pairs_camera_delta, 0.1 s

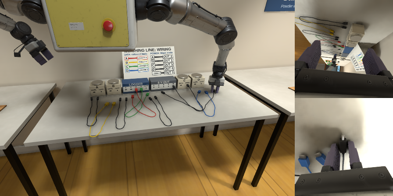R 475 -53 1186, 1 88 47, 98 8 -18, 22. L -571 -219 948, 48 74 47, -15 -46 87, 94. Base. Camera 1270, -2 -88 -47

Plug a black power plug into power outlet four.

R: position x=+0 y=-8 z=-6 grip=+5 | base forward=+0 left=+0 turn_left=+0.0
